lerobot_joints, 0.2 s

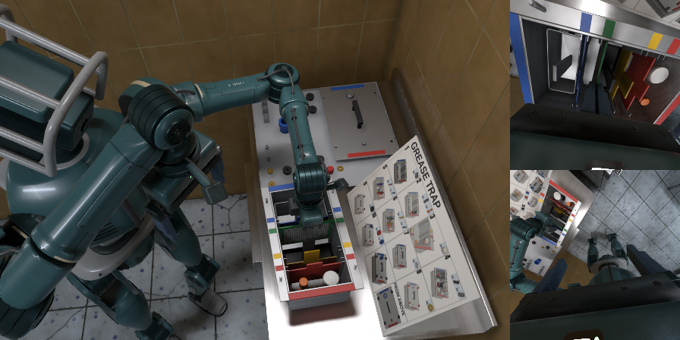R joints 133 3 -79 67 -52 115 -103, 351 29 562, 0 0 -100, 0 -100 0, 110. L joints 69 61 -74 111 80 -92 91, 420 278 159, -1 0 -100, 68 -74 0, 2. Torso joints 493. Base. Camera 657 -166 1144, -37 42 -83, 82 57 -7
{"right_j1.pos": 132.7, "right_j2.pos": 3.4, "right_j3.pos": -79.1, "right_j4.pos": 67.4, "right_j5.pos": -52.1, "right_j6.pos": 115.0, "right_j7.pos": -103.0, "right_grip.pos": 100, "left_j1.pos": 68.8, "left_j2.pos": 60.9, "left_j3.pos": -73.6, "left_j4.pos": 111.2, "left_j5.pos": 80.0, "left_j6.pos": -91.7, "left_j7.pos": 91.3, "left_grip.pos": 2, "t1.pos": 493.1, "forward.pos": 0.0, "left.pos": 0.0, "turn_left.pos": 0.0}

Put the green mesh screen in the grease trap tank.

{"right_j1.pos": 132.7, "right_j2.pos": 3.4, "right_j3.pos": -79.1, "right_j4.pos": 67.4, "right_j5.pos": -52.1, "right_j6.pos": 115.0, "right_j7.pos": -103.0, "right_grip.pos": 100, "left_j1.pos": 65.6, "left_j2.pos": 60.5, "left_j3.pos": -74.9, "left_j4.pos": 110.2, "left_j5.pos": 76.6, "left_j6.pos": -88.1, "left_j7.pos": 91.5, "left_grip.pos": 0, "t1.pos": 493.1, "forward.pos": -0.2, "left.pos": -0.2, "turn_left.pos": 0.0}
